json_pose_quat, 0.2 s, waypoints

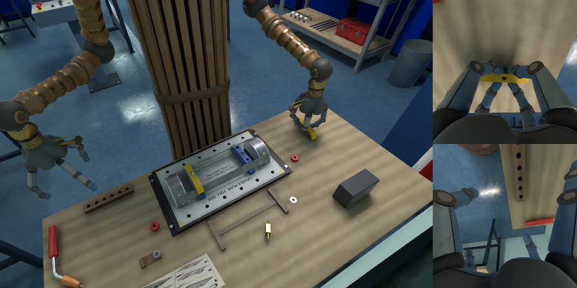R 299 -520 151, 0 0 -100, 76 -64 0, 149, tips 0 -84 179, 144 0 159, 0 85 179, -146 0 158. L 210 463 37, 0 0 -100, -52 -85 0, 30, tips 0 22 178, 21 4 176, -4 -27 177, -28 -5 178. Base. Camera 885 -69 813, -65 11 -75, 23 97 -6
{"right": {"position": [0.299, -0.520, 0.151], "rotation": [0.000, 0.907, 0.422, 0.002], "gripper": 0.149, "thumb": [0.000, -0.084, 0.179], "index": [0.144, 0.000, 0.159], "middle": [0.000, 0.085, 0.179], "ring": [-0.146, 0.000, 0.158]}, "left": {"position": [0.210, 0.463, 0.037], "rotation": [0.000, -0.962, 0.272, 0.000], "gripper": 0.030, "thumb": [0.000, 0.022, 0.178], "index": [0.021, 0.004, 0.176], "middle": [-0.004, -0.027, 0.177], "ring": [-0.028, -0.005, 0.178]}, "base": [0.000, 0.000, 0.000]}

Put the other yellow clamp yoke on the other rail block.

{"right": {"gripper": 0.150, "index": [0.147, 0.000, 0.157], "ring": [-0.145, 0.000, 0.158]}, "left": {"position": [0.213, 0.453, 0.054], "rotation": [0.000, -0.947, 0.322, 0.001], "gripper": 0.015, "thumb": [0.000, 0.013, 0.173], "index": [0.011, -0.002, 0.171], "middle": [0.001, -0.014, 0.171], "ring": [-0.013, 0.004, 0.171]}, "base": [0.000, 0.000, -0.001]}
